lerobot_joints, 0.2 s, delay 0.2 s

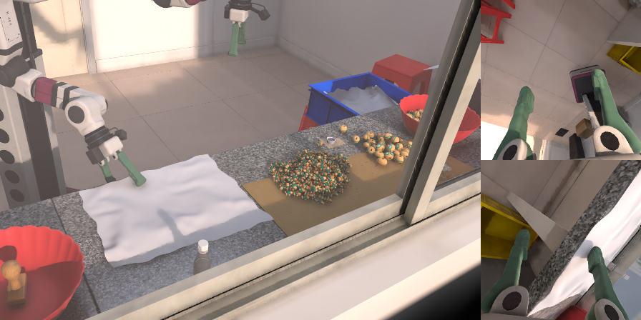R joints -7 -3 90 -16 -47 -69, 411 -298 728, 58 -18 -80, 76 -24 60, 100. L joints 53 7 64 12 -115 14, 562 212 945, 0 0 -100, 0 -100 0, 100. Torso joints 789. Camera 845 -1125 1433, -15 82 -56, 97 23 8
{"right_j1.pos": -7.3, "right_j2.pos": -3.2, "right_j3.pos": 89.9, "right_j4.pos": -15.7, "right_j5.pos": -47.5, "right_j6.pos": -68.8, "right_grip.pos": 100, "left_j1.pos": 53.4, "left_j2.pos": 6.8, "left_j3.pos": 64.2, "left_j4.pos": 12.0, "left_j5.pos": -115.1, "left_j6.pos": 13.6, "left_grip.pos": 100, "t1.pos": 789.2}

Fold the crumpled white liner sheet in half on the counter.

{"right_j1.pos": -12.6, "right_j2.pos": -7.1, "right_j3.pos": 94.1, "right_j4.pos": -17.6, "right_j5.pos": -46.6, "right_j6.pos": -71.4, "right_grip.pos": 100, "left_j1.pos": 53.5, "left_j2.pos": 6.8, "left_j3.pos": 64.1, "left_j4.pos": 12.0, "left_j5.pos": -115.1, "left_j6.pos": 13.6, "left_grip.pos": 100, "t1.pos": 789.1}
